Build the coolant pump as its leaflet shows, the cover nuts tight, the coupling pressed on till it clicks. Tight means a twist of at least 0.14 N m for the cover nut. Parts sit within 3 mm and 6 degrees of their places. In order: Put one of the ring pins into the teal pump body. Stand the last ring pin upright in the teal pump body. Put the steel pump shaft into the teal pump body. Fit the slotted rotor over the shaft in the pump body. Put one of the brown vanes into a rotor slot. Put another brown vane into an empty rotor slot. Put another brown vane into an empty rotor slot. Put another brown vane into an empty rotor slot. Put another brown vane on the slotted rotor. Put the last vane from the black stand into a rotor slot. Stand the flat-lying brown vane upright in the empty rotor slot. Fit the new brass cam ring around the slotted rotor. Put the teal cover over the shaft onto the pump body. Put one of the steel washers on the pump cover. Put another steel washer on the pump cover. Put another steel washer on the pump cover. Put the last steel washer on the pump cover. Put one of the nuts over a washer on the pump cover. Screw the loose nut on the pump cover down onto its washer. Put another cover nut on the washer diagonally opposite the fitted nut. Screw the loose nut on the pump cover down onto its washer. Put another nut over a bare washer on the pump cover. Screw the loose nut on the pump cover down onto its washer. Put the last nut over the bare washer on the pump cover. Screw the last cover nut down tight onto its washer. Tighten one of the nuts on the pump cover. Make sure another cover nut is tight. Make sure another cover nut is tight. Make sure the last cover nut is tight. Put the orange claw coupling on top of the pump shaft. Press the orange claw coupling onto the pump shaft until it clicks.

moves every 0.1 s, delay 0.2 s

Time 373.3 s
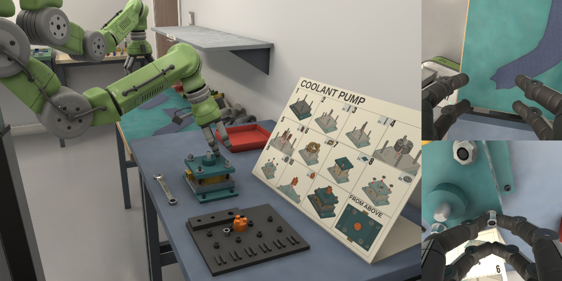C523 R507599476537593503491500600007t518489646i518512646m482505643r482495643e423557429 L431579610500600500586500551055t519535646i518464646m482465647r482535646e402539542

Rt500499500i500501500
R500501499t500499500i500502500m500501500r500499500
Rt500499499i500502499m500501499r500499499
Rt500496499i500504499m500506500r500495500
Rt501494500i500505500m500508502r500492502
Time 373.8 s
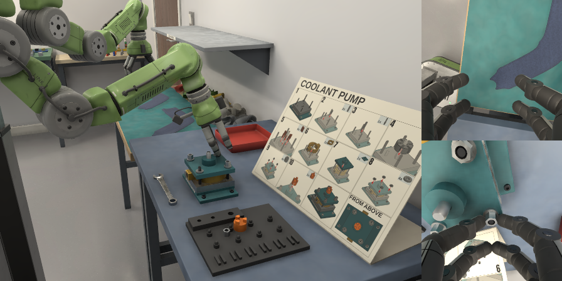C523 R507599476538593503491500600012t518486647i518515647m482507644r482493644e423557429 L431579610500600500586500551055t519535646i518464646m482465647r482535646e402539542

R498498499t501496501i500503501m500509503r500491503
R498488498500502500500m500507503
R499479496500506500500r500496501
R499476486500515500500r500497501
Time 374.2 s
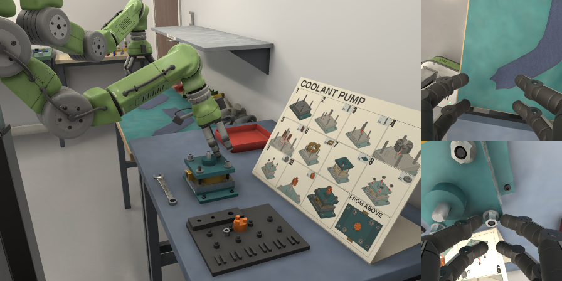C523 R507598476537593503492500600022t518481647i518519647m482515646r482485645e423557429 L431579610500600500586500551055t519535646i518464646m482465647r482535646e402539542

R499480474500525501500m500502500
R499488459500534501500
R499497449500539501500
R498504444500542501500
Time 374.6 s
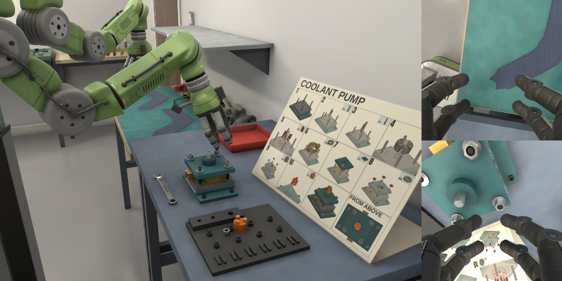C523 R507590469537593494517499598022t519481647i518519647m482518647r482482647e424556429 L431579610500600500586500551055t519535646i518464646m482465647r482535646e402539542

R498507443500543501500
R499509442500543501500
R499509441499544501500
R499509442499543500500
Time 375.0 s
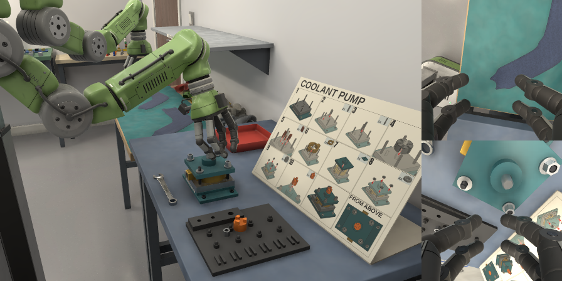C523 R506591446526593476570499572022t519481647i518519647m482519647r482481647e425556426 L431579610500600500586500551055t519535646i518464646m482465647r482535646e402539542

R499510442500543500500
R499514443500543500500
R499517446500542500500
R499521455500537500500
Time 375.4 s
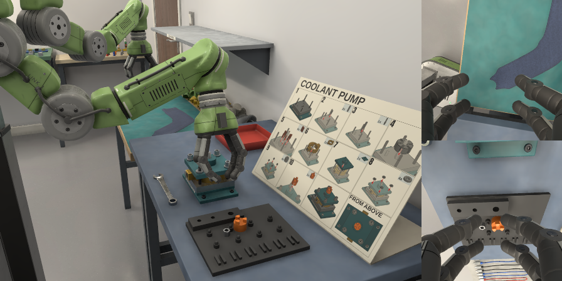C523 R505596422507594466598499518022t519481647i518519647m482519647r482481647e430555422 L431579610500600500586500551055t519535646i518464646m482465647r482535646e402539542

R499523465500531500500
R499524478500524500500
R499522488500518500500
R499514495500510499500
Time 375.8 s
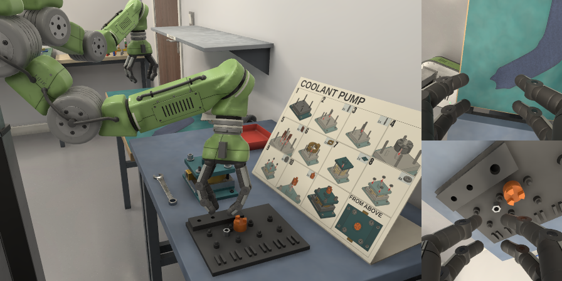C523 R505605405489594467595500468022t519481647i518519647m482519647r482481647e436555418 L431579610500600500586500551055t519535646i518464646m482465647r482535646e402539542

hold
hold
hold
R500504499500498500500
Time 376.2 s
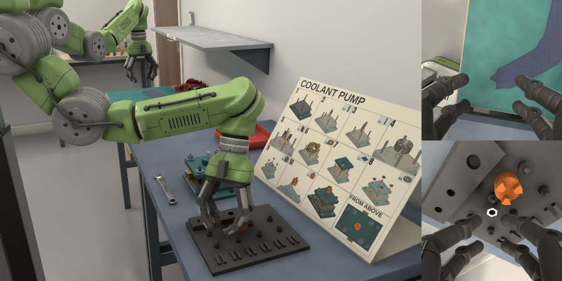C523 R505610404485594469590500456022t519481647i518519647m482519647r482481647e437556417 L431579610500600500586500551055t519535646i518464646m482465647r482535646e402539542

R501509499500497500500
R500510499
R500507500500499500500
hold
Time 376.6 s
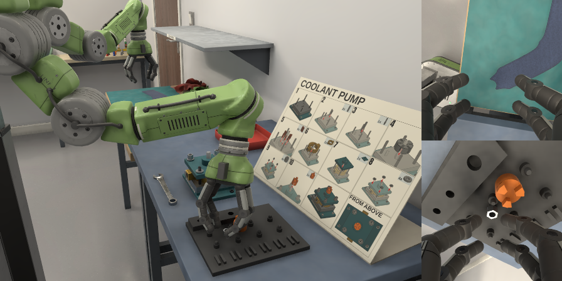C523 R505612404486594469591500459022t519481647i518519647m482519647r482481647e437556417 L431579610500600500586500551055t519535646i518464646m482465647r482535646e402539542

R499501499
hold
hold
R499500499500499500500t500503500i500496500m500497500r500503500
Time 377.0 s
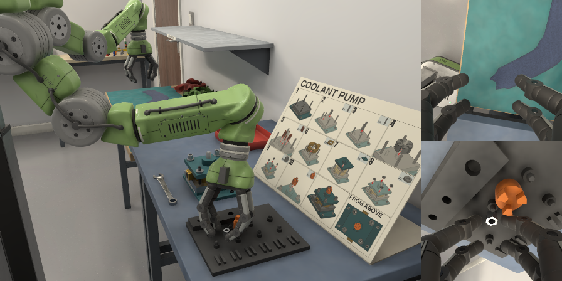C523 R505614404486594468591500459021t519481647i518518647m482519647r482481647e437556417 L431579610500600500586500551055t519535646i518464646m482465647r482535646e402539542

R499500499500498500500t500506500i500494500m500495500r500505500
R499500499500499500500m500495500r500505500
R499500499500501500500t500506500i500494500m500495500r500505500
Rm500495500r500505500
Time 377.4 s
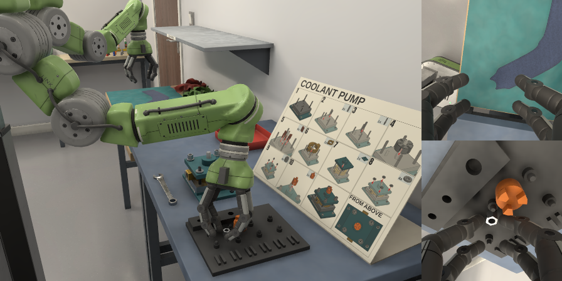C523 R505614404487594468592500460013t518486647i518514647m482515647r482485647e436556417 L431579610500600500586500551055t519535646i518464646m482465647r482535646e402539542

Rt500508496i500487494m500489495r500511495
Rt500515492i500477488m500479489r500520489
Rt500515492i500477488r500518490
R499497499t500508496i500489495m500496498r500504498
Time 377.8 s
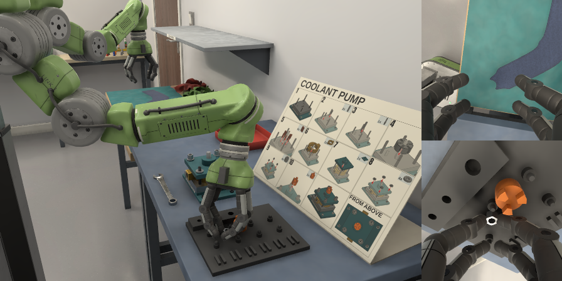C523 R505614404486594468591500459008t518488646i518512646m482506644r482494643e437556417 L431579610500600500586500551055t519535646i518464646m482465647r482535646e402539542

R499493499t500507497i500490496m500498499r500502499
R499489500m500497499r500503499
R499487500t500508496i500488495m500496498r500504498
R499491499t500509496m500495498r500505498
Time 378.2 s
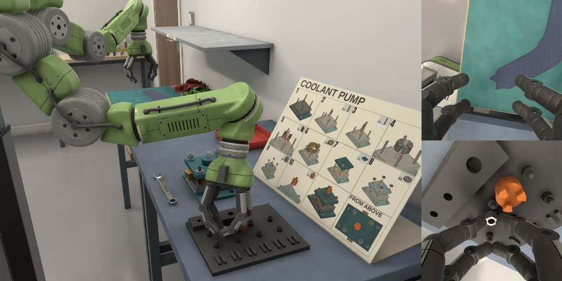C523 R505612404486594468591500459008t518488646i518512646m482506643r482494643e436556417 L431579610500600500586500551055t519535646i518464646m482465647r482535646e402539542

R499496499
Ri500487495m500494498r500506498
Ri500486494
R499499499500499500500
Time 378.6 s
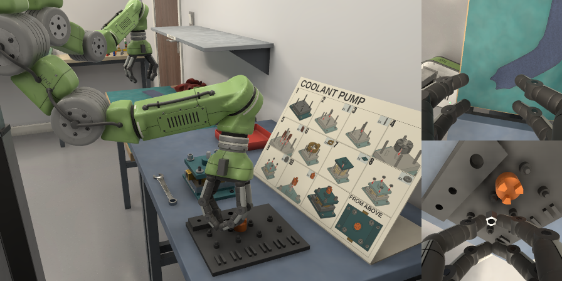C523 R505609404486594468591500459008t518488646i518512646m482506643r482494643e437556417 L431579610500600500586500551055t519535646i518464646m482465647r482535646e402539542

R499496502500490500500
R499492505500479500500
R499491510500469500500i500487495
R499492514501462500500t500510496i500486494m500494497r500507497
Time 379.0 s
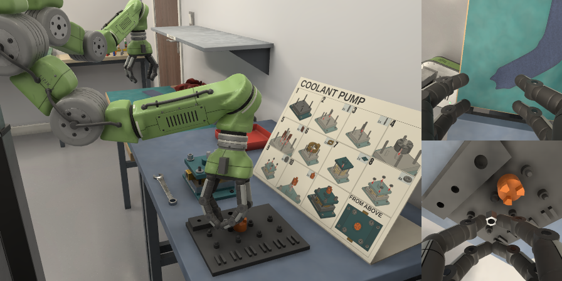C523 R505608405491594466596500473008t518488646i518512646m482506644r482494644e434556418 L431579610500600500586500551055t519535646i518464646m482465647r482535646e402539542

R499494517500459500500t500512495i500483492m500491495r500509495
R499495518500457500500t500514494i500481491m500488494r500512494
R500495518500456500500t500515493i500478489m500486493r500514493
R500496517500457500500t500517492i500476487m500484491r500516491
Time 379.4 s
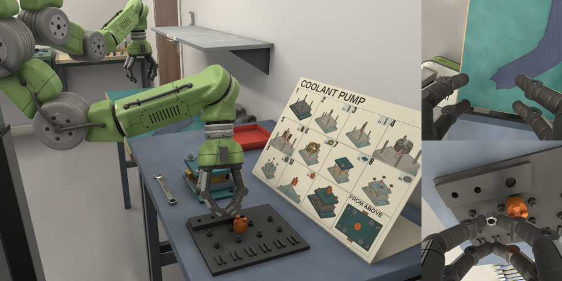C523 R506605412510594467595500530008t518488646i518512646m482506643r482494643e424559418 L431579610500600500586500551055t519535646i518464646m482465647r482535646e402539542

R500496517500457500500t500518491i500473486m500482490r500518490
R500495517501457500500i500474486
R500495517501456500500
R500496516500456500500
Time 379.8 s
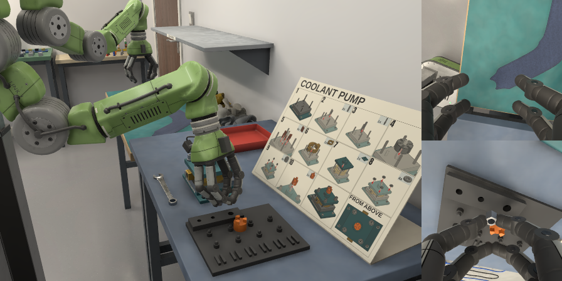C523 R506603420527594479560500580007t518488646i518511646m482505643r482495643e416560417 L431579610500600500586500551055t519535646i518464646m482465647r482535646e402539542

R500496516500456500500
R500495517500456500500
R500494517500456500500
R498495517500456500500
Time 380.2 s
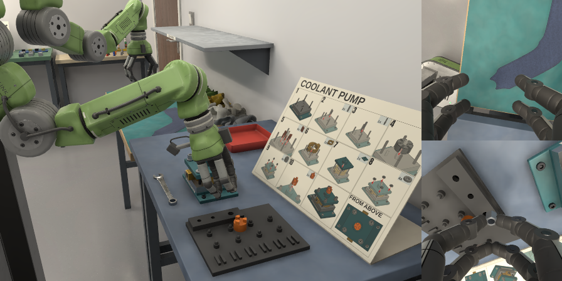C523 R507601428534594499500501600007t518488646i518511646m482505643r482495643e412561416 L431579610500600500586500551055t519535646i518464646m482465647r482535646e402539542

R497495516501456500500
R496495516501456500500
R495494516500456500500
R494494516500456500500
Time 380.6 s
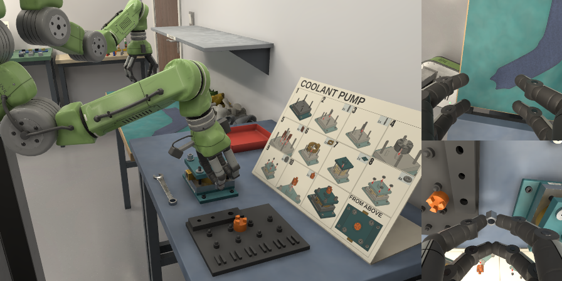C523 R506599436528594520441501581007t518488646i518511646m482505643r482495643e414560416 L431579610500600500586500551055t519535646i518464646m482465647r482535646e402539542

R492494515500456500500
R490495515500456500500
R488495514500456500500
R487495512501456500500
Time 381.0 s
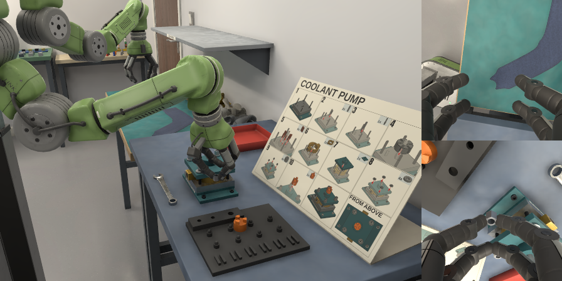C523 R503597443511594532405501530007t518488646i518511646m482505643r482495643e421557416 L431579610500600500586500551055t519535646i518464646m482465647r482535646e402539542

R486495511501456500500
R485494510500456500500
R485494510500456499500
R485495510501457500500
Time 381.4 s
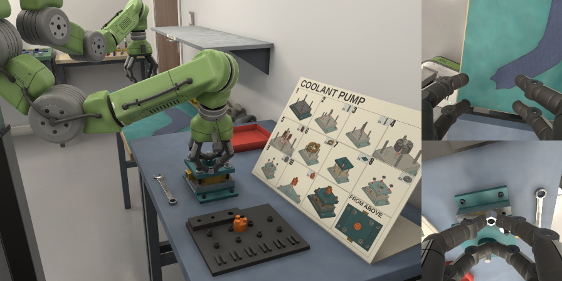C523 R497595448490594532405501469007t518488646i518511646m482505643r482495643e428553418 L431579610500600500586500551055t519535646i518464646m482465647r482535646e402539542

R486496509501462500500
R487497508500467500500
R489499506500475500500
R492501504500483500500
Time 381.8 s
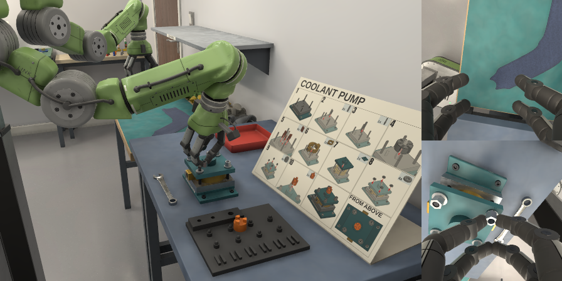C523 R491594452475594523436501423007t518488646i518511646m482505643r482495643e432546421 L431579610500600500586500551055t519535646i518464646m482465647r482535646e402539542

R495501501500491500500t500516492i500478489m500486492r500514492
Rt500510495i500486494m500494497r500506497
Rt500508497i500489496m500496499r500503499
hold
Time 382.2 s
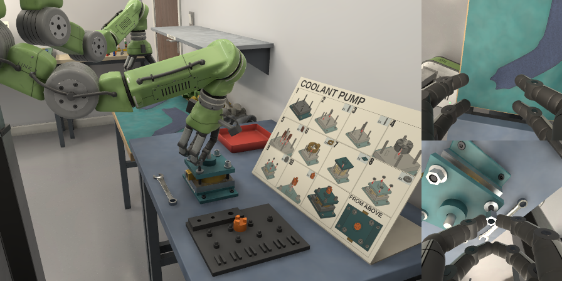C523 R488594453471594518449501414008t518488646i518512646m482506643r482494643e432544422 L431579610500600500586500551055t519535646i518464646m482465647r482535646e402539542

R500500499501500500500t500510496i500488495m500495498r500505498
R500499499502500502500t500510496
R500499499502500504500
R500500499
R499502499t500509497i500489496m500496498r500505498
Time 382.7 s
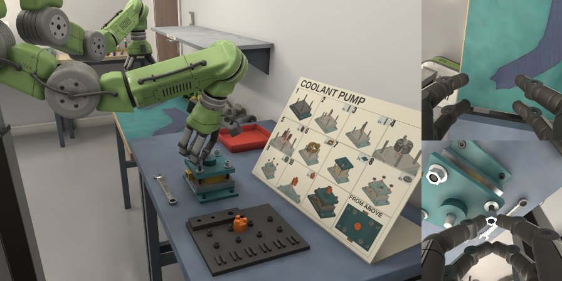C523 R489594454469593520449501414008t518488646i518512646m482506644r482494644e434543422 L431579610500600500586500551055t519535646i518464646m482465647r482535646e402539542

R499504499
R499503499
R499503499t500508496m500497498r500504498
R499504499t500507497i500490496m500497499r500503499
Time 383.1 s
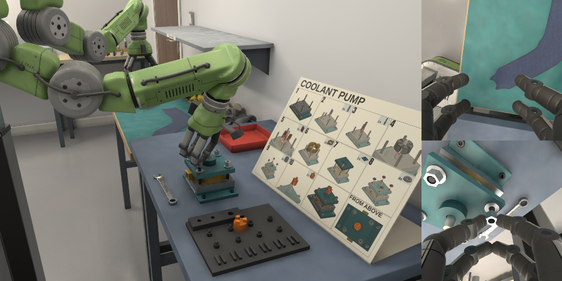C523 R489595454468592520449501414008t518488647i518512647m482506644r482494644e434544422 L431579610500600500586500551055t519535646i518464646m482465647r482535646e402539542

R499504499m500498499r500502499
R499503499
Rm500497499
Ri500489495m500496498r500504498
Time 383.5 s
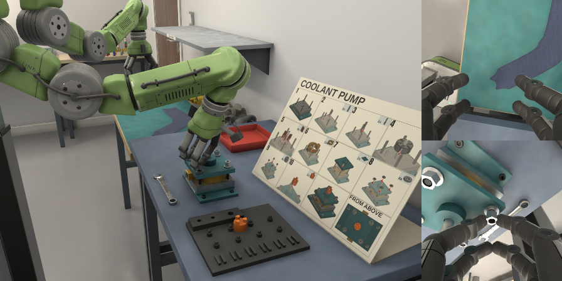C523 R489597454468592520449501414008t518488646i518513647m482507644r482494644e434545422 L431579610500600500586500551055t519535646i518464646m482465647r482535646e402539542

Rt500509496i500486494m500493497r500506497
Rt500511495i500484493m500491496r500509496
Rt500514494i500480491m500487494r500513494
R500500499500505500500t500516492i500477489m500485492r500515492
R500500499500513500500t500516492i500476488m500484492r500516492e496504497
R501500500501524500500m500485492r500515492
R502500500501534500500
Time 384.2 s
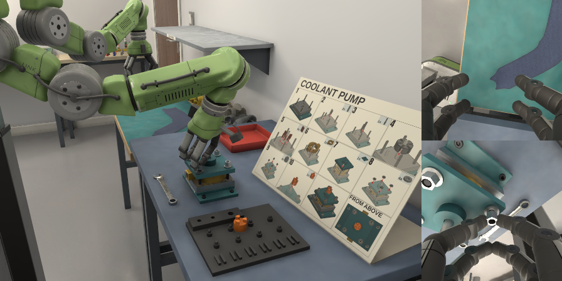C523 R489597454469593521445501417007t518489646i518512646m482506643r482495643e433546422 L431579610500600500586500551055t519535646i518464646m482465647r482535646e402539542

R503500500500546500500
R505500500500556500500
R505500499500560500500
R505500498500561500500
